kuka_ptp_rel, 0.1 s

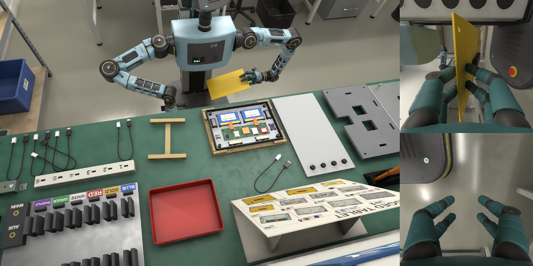R joints 70 73 -94 140 68 -79 69, 302 -222 465, 0 0 -100, 100 0 0, 40, tips 19 -28 131, 19 28 131, -19 28 131, -19 -29 131. L joints 17 89 -109 97 1 82 -2, 61 278 453, 1 -100 0, 0 0 -100, 0, tips 18 3 129, 19 -8 131, -19 -8 131, -19 3 129. Torso joints 302. Base. Camera 1098 -270 1631, -49 14 -86, 20 98 5

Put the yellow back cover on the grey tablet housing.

R: PTP_REL {A1 -0.01, A2 0.09, A3 0.11, A4 0.12, A5 0.07, A6 -0.08, A7 0.01}
R: GRIP(40.6)
L: PTP_REL {A1 -0.99, A2 0.11, A3 0.96, A4 0.11, A5 -0.04, A6 0.00, A7 -0.02}
L: GRIP(0.2)
L: SET_middle({middle_x 0.0, middle_y 1.0, middle_z -1.0})
SET_torso({t1 6.9})
